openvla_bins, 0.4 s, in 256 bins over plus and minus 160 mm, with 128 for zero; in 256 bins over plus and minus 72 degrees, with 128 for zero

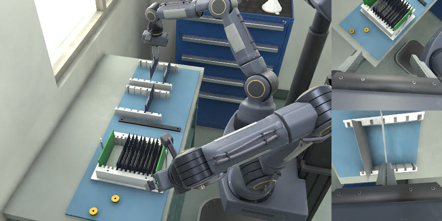R -48 -258 1653, -1 73 68, -97 -16 16, 0. L 7 188 952, -23 29 93, 90 -29 31, 110. Base. Camera 1058, 0 -73 -68

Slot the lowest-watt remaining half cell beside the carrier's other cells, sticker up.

117 144 75 127 128 128 0 128 128 128 128 128 128 255 128 128 128
